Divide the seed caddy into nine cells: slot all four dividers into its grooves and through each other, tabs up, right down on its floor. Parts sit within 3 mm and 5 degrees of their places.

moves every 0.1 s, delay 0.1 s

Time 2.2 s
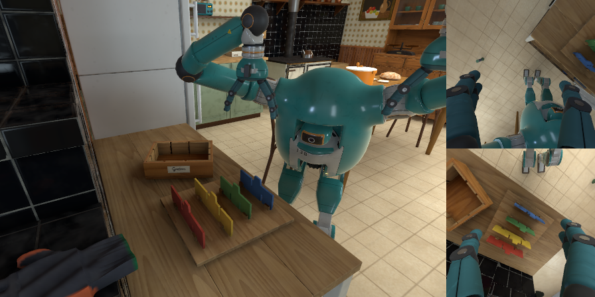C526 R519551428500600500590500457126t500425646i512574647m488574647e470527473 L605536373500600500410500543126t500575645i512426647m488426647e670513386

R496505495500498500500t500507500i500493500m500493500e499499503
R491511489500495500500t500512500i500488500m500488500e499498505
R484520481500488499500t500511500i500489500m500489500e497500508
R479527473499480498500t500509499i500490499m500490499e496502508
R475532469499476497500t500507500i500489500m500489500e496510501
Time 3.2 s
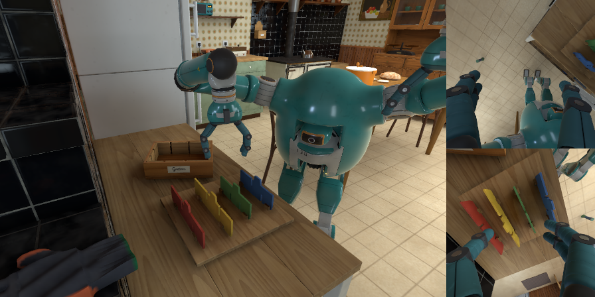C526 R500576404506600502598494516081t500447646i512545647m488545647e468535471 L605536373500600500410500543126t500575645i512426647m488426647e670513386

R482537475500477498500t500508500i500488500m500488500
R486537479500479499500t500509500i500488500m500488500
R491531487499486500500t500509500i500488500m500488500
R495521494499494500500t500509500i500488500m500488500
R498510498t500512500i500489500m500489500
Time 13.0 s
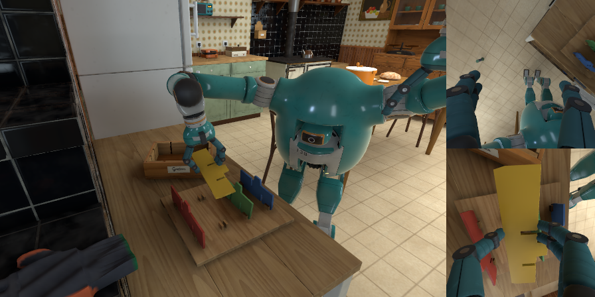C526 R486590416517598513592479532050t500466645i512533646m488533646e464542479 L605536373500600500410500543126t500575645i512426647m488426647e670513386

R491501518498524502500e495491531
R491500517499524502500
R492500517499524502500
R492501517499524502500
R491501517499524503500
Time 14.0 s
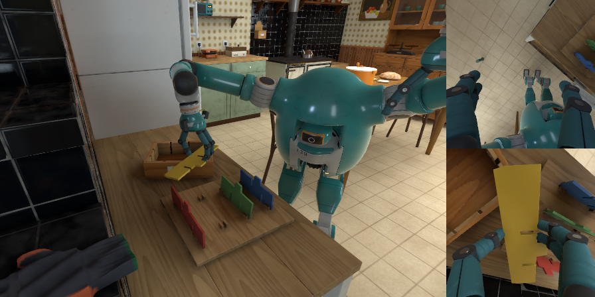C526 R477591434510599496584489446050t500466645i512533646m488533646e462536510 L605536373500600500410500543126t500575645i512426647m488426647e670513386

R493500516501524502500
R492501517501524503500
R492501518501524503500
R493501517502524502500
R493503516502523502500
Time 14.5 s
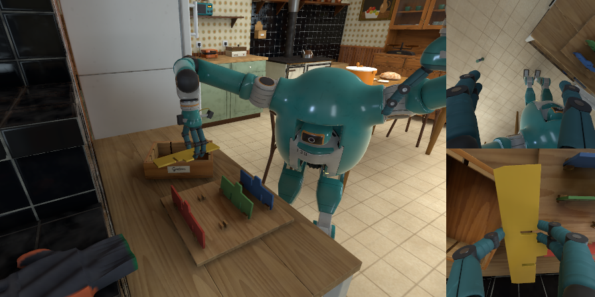C526 R473591443503600494552494415050t500466645i512533646m488533646e464533520 L605536373500600500410500543126t500575645i512426647m488426647e670513386

R492506515502522502500
R492510515502517502500
R494513513501511501500
R497514508500506501500
R500511503
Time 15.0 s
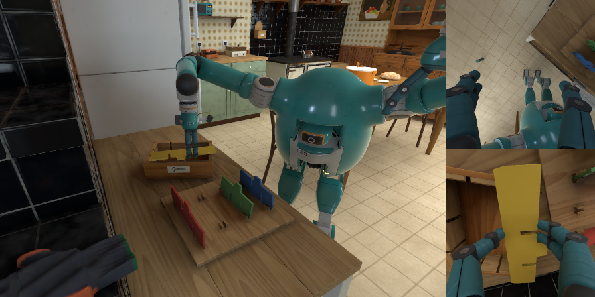C526 R469596451499600497522497403050t500466645i512533646m488533646e467531527 L605536373500600500410500543126t500575645i512426647m488426647e670513386

R501506500
R500502500
hold
hold
R500503499
R499506498501500500500
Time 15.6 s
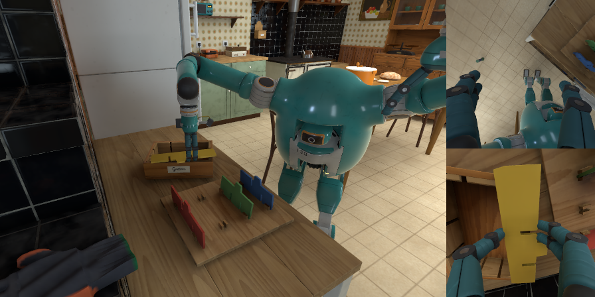C526 R469599451498600497522497402050t500466645i512533646m488533646e467531527 L605536373500600500410500543126t500575645i512426647m488426647e670513386

R499507499
R499506499
R499505500
R500504501t500517496i500486498m500486497
Rt500506499i500495499m500495499
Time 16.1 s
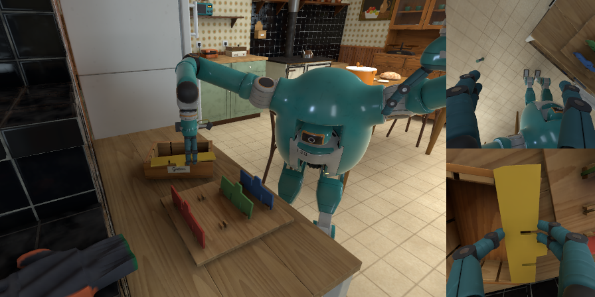C526 R469602451498600498522498402050t500466645i512533646m488533646e466532526 L605536373500600500410500543126t500575645i512426647m488426647e670513386

R500501500t500499500i500501500m500501500
R500501500t500498500i500502500m500502500
Rt500497500i500503500m500503500
Rt500496500i500504500m500504500
Rt500493500i500507500m500507500
Rt500495500i500505500m500505500
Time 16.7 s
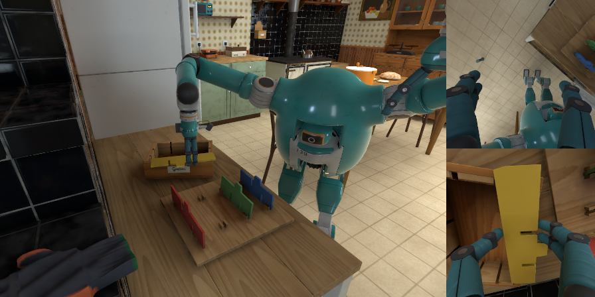C526 R469603451498600498522498402057t500462645i512537647m488537646e466532526 L605536373500600500410500543126t500575645i512426647m488426647e670513386

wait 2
Ri500501500m500501500
hold
R500499500
R500494500
R500489500t500504500i500496500m500496500
R500483499503501500500t500512500i500488500m500488500
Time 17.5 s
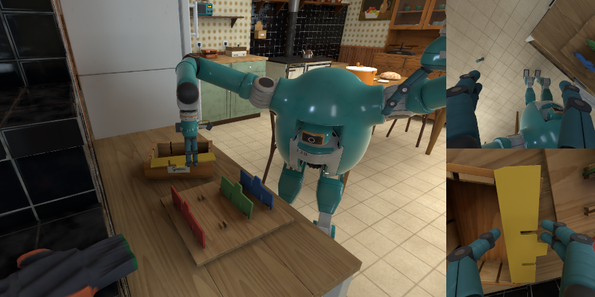C526 R469602451498600498522498402067t500457645i512542647m488542646e466532526 L605536373500600500410500543126t500575645i512426647m488426647e670513386

R500480498507501501500t500512500i500488500m500488500
R499482495513500503500t500512500i500488500m500488500
R498486493519500504500t500512500i500488500m500488500
R497490489522500504500t500508500i500492500m500492500e490511444
R496493486522500505500t500505499i500495499m500496499e494511443
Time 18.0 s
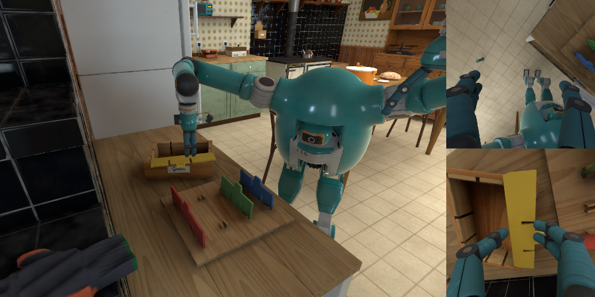C526 R468593450495599516521517404037t500473645i512527647m488527646e463535515 L605536373500600500410500543126t500575645i512426647m488426647e670513386

R497496486519500505500t500502500i500497500m500498500e498510451
R498501489516500503500t500504499i500497499m500497499e503499460
R497501490514500503500t500512497i500491498m500491498e508484465
R496501489515500504500t500501500i500499500m500499500e512479462
R496502487518500504500t500507498i500494499m500494499e517479455
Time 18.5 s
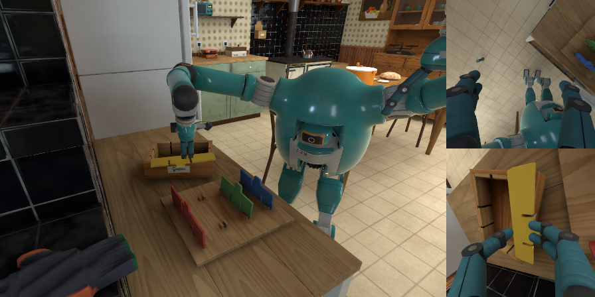C526 R466591444489587548519549415021t500481644i512519646m488520645e463536490 L605536373500600500410500543126t500575645i512426647m488426647e670513386

R495503486520500504500t500495502i500502501m500502501e524478447
R494503485521500505500m500501501e530483443
R495504486521500505500e534491443
R496506490518500504500t500498501m500501501e531500451
R497507493513500503500e525504464
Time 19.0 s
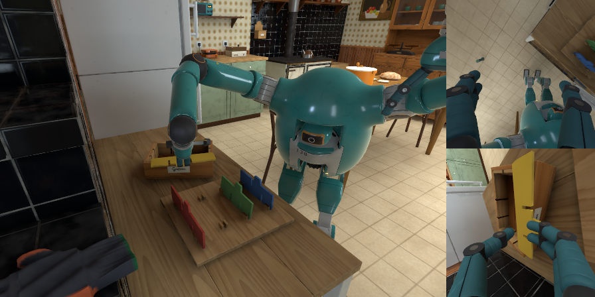C526 R463592437484562577513578439021t500480645i512518646m488519646e476527461 L605536373500600500410500543126t500575645i512426647m488426647e670513386

R498508497508500502500e514508478
R499507499504499501500e506506490
hold
hold
hold
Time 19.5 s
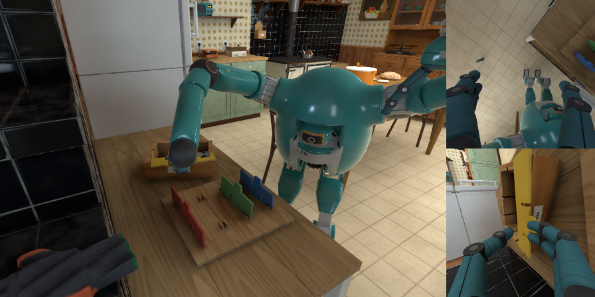C526 R462594435482550585511587451022t500480646i512519646m488519647e483529450 L605536373500600500410500543126t500575645i512426647m488426647e670512386

R500506500
R500513499
R500518499
R499518500
R498513504
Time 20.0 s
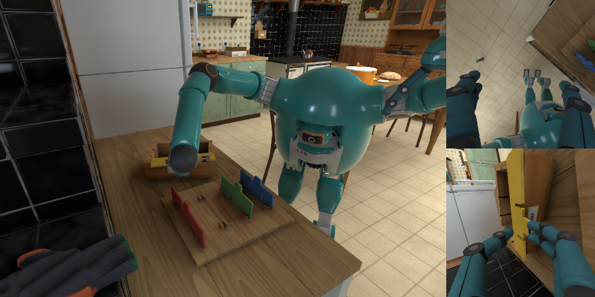C526 R462599435481550585511587451022t500480646i512519646m488519647e483532449 L605536373500600500410500543126t500575645i512426647m488426647e670512386

R498507509
R497503512
R497501510
R498500506
hold
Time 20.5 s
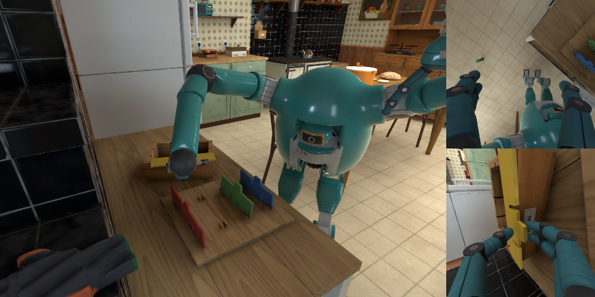C526 R461603439481550584511586451022t500480646i512519646m488519647e481533452 L605536373500600500410500543126t500575645i512426647m488426647e670512386

hold
Rt500505500i500497501m500496500
Ri500496501m500495500
Rt500506500i500496500m500495500
Rt500505500i500494500m500495500
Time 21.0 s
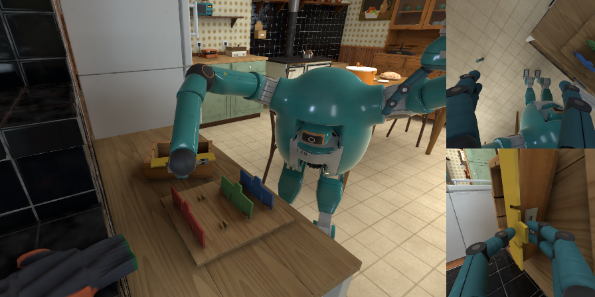C526 R461603440481550584511586451015t500484646i512516647m488516647e480533452 L605536373500600500410500543126t500575645i512426647m488426647e670512386

Rt500505500i500494500m500495500
Rt500505500i500495500m500495500
Rt500505500i500494500m500494500
Rt500505498i500496498m500496498
Rt500515492i500488494m500489494
Rt500524485i500481490m500482490
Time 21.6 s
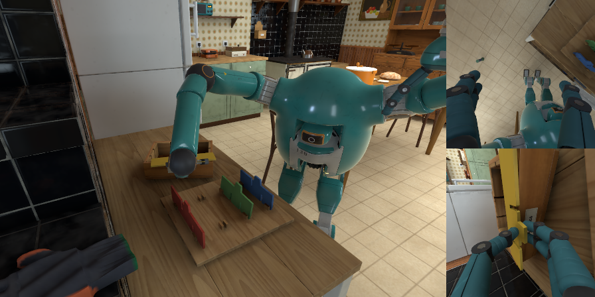C526 R461603440481550584511587451005t500489646i512511648m488511647e481533452 L605536373500600500410500543126t500575645i512426647m488426647e670512386

Rt500526484i500480490m500480490
R500498500i500480490
R500495501t500524486
R499491502
R499488502e500491504
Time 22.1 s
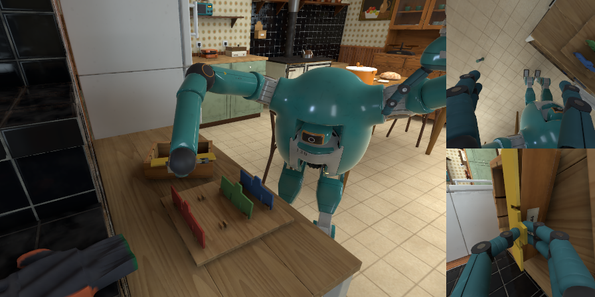C526 R461602440481550585511587451001t500491644i512509646m488509646e480532453 L605536373500600500410500543126t500575645i512426647m488426647e670512386

R499481502e501487505
R499474502e501483508
R499469502500501500500e502481508
R500468501e507478505
R501475500e509481502
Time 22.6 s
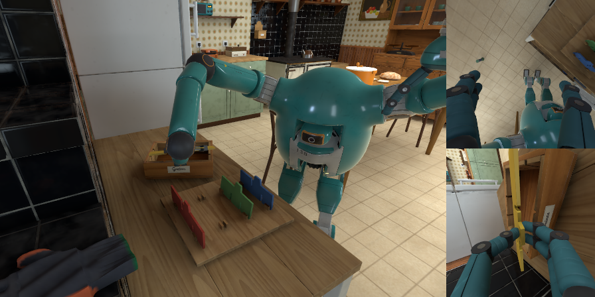C526 R460590441482551584511586451000t500491644i512508646m488508645e481524456 L605536373500600500410500543126t500575645i512426647m488426647e670512386

R501483500e507487500
R500492500
hold
hold
hold
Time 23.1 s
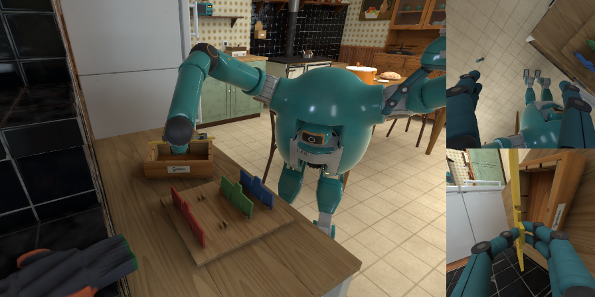C526 R461583441482550585511586451000t500491644i512508646m488508645e483518457 L605536373500600500410500543126t500575645i512426647m488426647e670512386

R500495501496500500500
R499491504491501498500e490490523
R497489509483502496500e477492544
R495490514476504495500e470495562
R493492518471504495500e468503573
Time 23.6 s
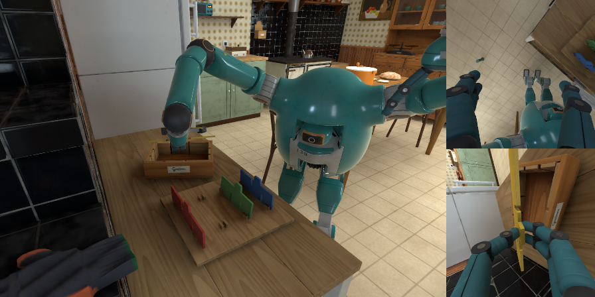C526 R460580443485562577512578439000t500491644i512508646m488508645e478515467 L605536373500600500410500543126t500575645i512426647m488426647e670513386

R493496519470504495500e470516577
R493498519471505495500e476527576
R492498520471505495500e485530574
R492500520470504496500e494531573
R493502520470504497500e502535571
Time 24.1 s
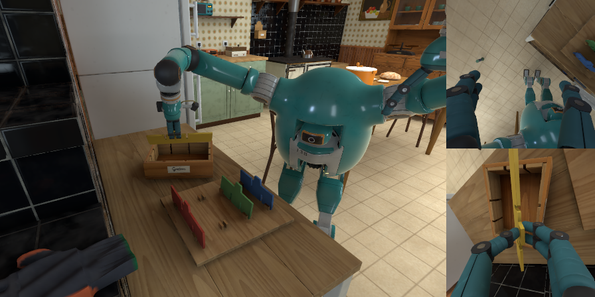C526 R457578452496594533511533406000t500491644i512508646m488508645e465524507 L605536373500600500410500543126t500575645i512426647m488426647e670513386

R495505519471504497500e510533567
R495507517473504497500e516529561
R496510512481503498500e515523544
R498510505489501499500e510515525
R499507501495500500500
